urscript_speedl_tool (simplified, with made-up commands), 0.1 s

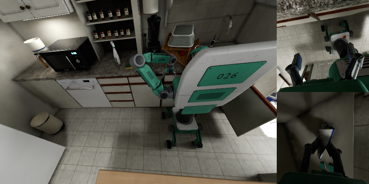R 1048 1404 965, 27 82 51, -38 58 -72, 15. L 238 721 815, 0 100 0, 100 0 0, 116. Base. Camera 1581, -9 75 66, 99 12 0

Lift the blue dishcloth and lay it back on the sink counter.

right: speedl(in_tool([-0.003, -0.114, -0.052, 0.48, 0.00, 0.02]), a=5)
right: rq_move(223)
left: speedl(in_tool([0.000, 0.000, 0.000, 0.00, 0.00, 0.00]), a=5)
left: rq_move(0)
set_base([0.000, 0.000, 0.00])
